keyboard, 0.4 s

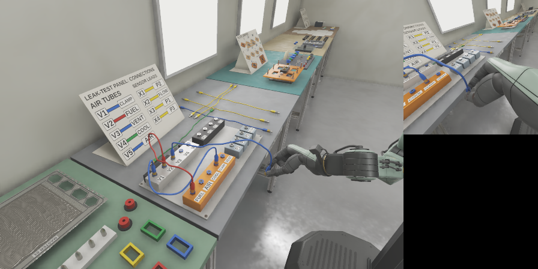R 222 513 564, -72 69 9, 13 0 99, 0, tips 19 42 148, 23 67 150, 8 54 75, -14 52 67. Base. Camera 1410, -1 55 84, 100 2 0

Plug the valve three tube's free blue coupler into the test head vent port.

> a29 r80 w25 e5 j4
